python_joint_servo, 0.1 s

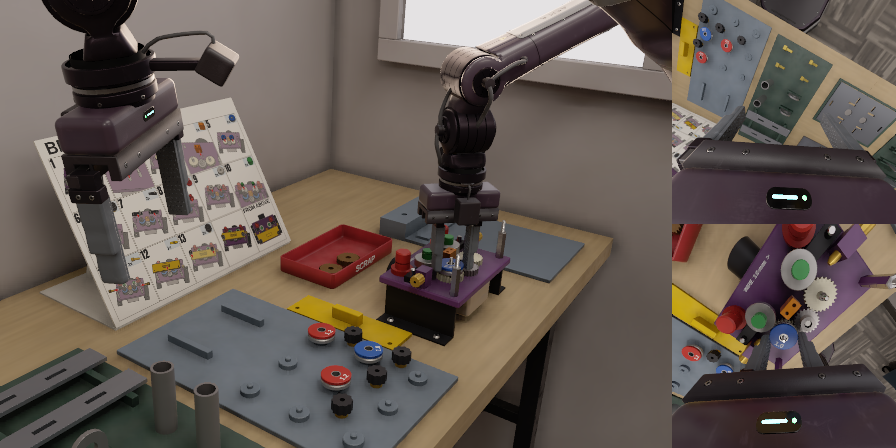R joints 98 47 -123 99 -63 1 5, 469 -252 93, 0 0 -100, -70 -72 0, 39. L joints 132 43 -137 90 -71 37 152, 523 286 304, -4 -14 -99, -36 93 -11, 110. Torso joints 845. Base. Camera 85 652 541, 51 -77 -38, -82 -57 3
right.servo_j([1.714, 0.822, -2.142, 1.733, -1.095, 0.022, 0.089])
right.gripper.move(0.039)
left.servo_j([2.310, 0.745, -2.388, 1.569, -1.236, 0.648, 2.653])
left.gripper.move(0.110)
torso.move(0.845)
base.move(0.000, 0.000, 0.000)

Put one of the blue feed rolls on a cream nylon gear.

right.servo_j([1.715, 0.820, -2.140, 1.729, -1.097, 0.025, 0.088])
right.gripper.move(0.054)
left.servo_j([2.309, 0.744, -2.388, 1.568, -1.235, 0.649, 2.652])
